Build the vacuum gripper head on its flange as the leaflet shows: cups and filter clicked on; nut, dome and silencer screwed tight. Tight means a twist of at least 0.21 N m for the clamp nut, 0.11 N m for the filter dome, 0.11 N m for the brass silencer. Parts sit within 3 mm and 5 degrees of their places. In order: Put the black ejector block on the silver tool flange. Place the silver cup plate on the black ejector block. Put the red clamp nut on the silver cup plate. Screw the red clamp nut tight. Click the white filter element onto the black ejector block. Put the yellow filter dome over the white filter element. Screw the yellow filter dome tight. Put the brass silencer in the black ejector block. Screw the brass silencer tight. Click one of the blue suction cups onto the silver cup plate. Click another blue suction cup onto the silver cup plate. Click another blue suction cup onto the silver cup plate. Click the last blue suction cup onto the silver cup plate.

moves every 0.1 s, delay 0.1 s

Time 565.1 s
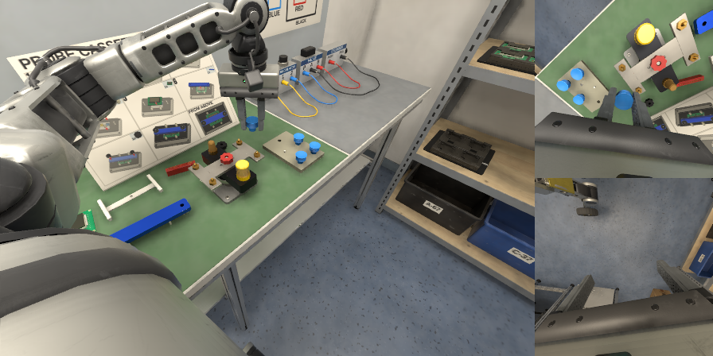C545 R621556241500600500540500592110e601489172 L491573365501600501400501509027e431539339 E536546

L442503464
L447513467499500501500
L461520474
L476523483
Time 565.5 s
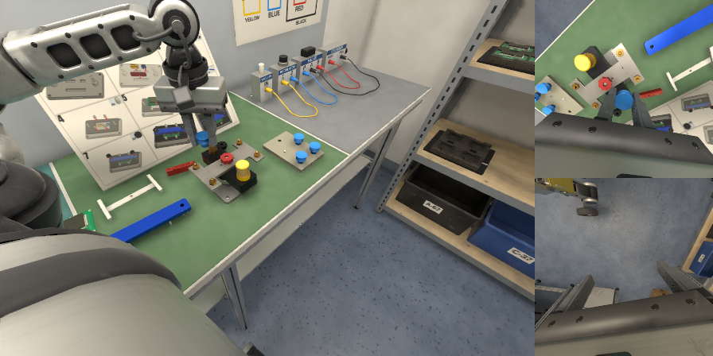C545 R621556241500600500540500592110e602489172 L468575351500600501400500508027e405531323 E536546

L488518492
L495510498
L499504501
hold
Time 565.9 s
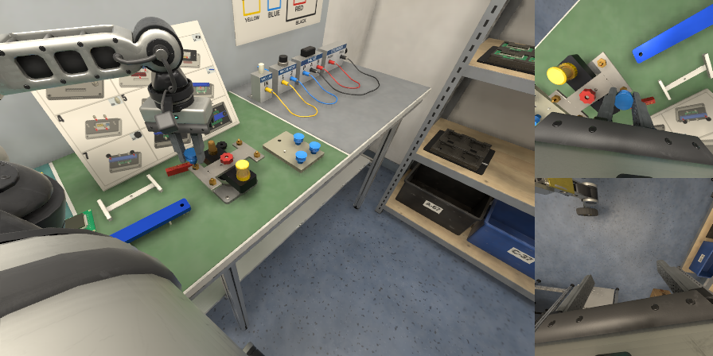C545 R621556241500600500540500592110e601489172 L463581348500600500400500508027e399526315 E536546

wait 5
L500501500
L501504499
L501506499
L500506500
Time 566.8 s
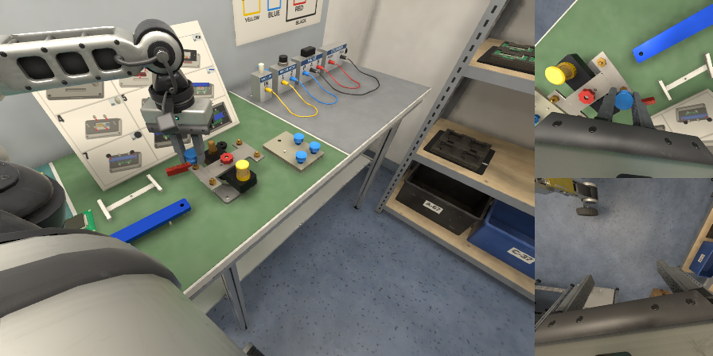C545 R621556241500600500540500592110e601489172 L463582348500600500400500508027e399526315 E536546

L500506500
hold
L500505500
L500504500
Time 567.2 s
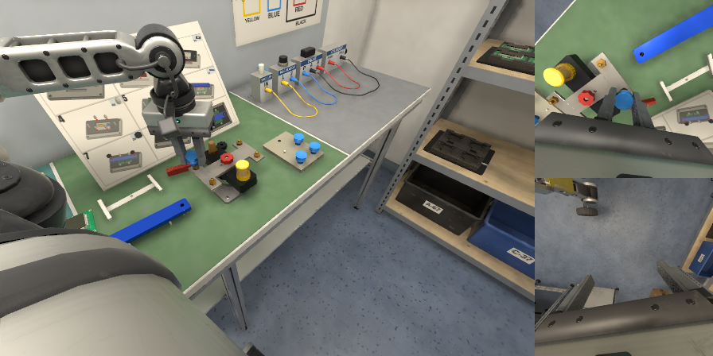C545 R621557241500600500540500592110e601489172 L463583348500600501400500508027e399526316 E536546

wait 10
L500503500
L500503499
hold
L499504499
L498504500
L499503500
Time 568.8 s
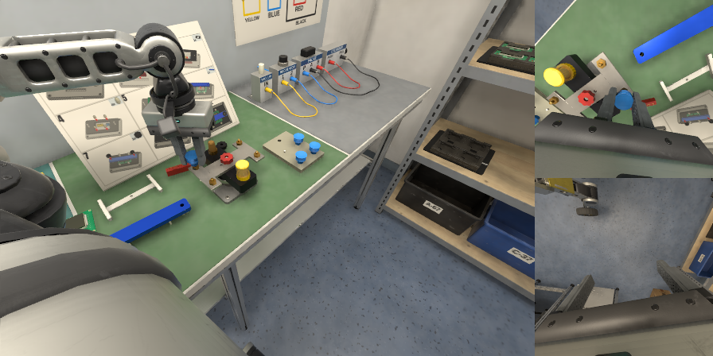C545 R621556241500600500540500592110e601489172 L463583348500600501400500508027e399526315 E536546

L499503501
L499504501
L499504502
L500503502
L501503501
